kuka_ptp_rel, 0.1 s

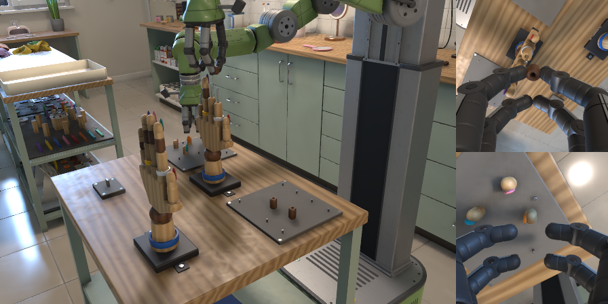R joints 6 -21 75 37 145 110 -98, 481 -240 832, 0 0 -100, -55 -83 0, 26, tips 18 -21 131, 18 21 131, -18 20 130, -18 -21 130. L joints -18 23 77 13 60 -148 -70, 577 38 1087, 0 0 -100, 86 52 0, 11, tips 18 15 146, 18 -13 147, -18 -6 144, -18 9 145. Torso joints 760. Base. Camera 1010 800 1269, -48 -78 -40, -84 54 -5

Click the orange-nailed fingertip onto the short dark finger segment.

R: PTP_REL {A1 -0.02, A2 -0.03, A3 0.10, A4 0.00, A5 -0.06, A6 0.10, A7 -0.03}
R: GRIP(26.7)
L: PTP_REL {A1 -2.24, A2 1.93, A3 -3.27, A4 0.92, A5 -0.87, A6 0.93, A7 -0.75}
L: GRIP(0.0)
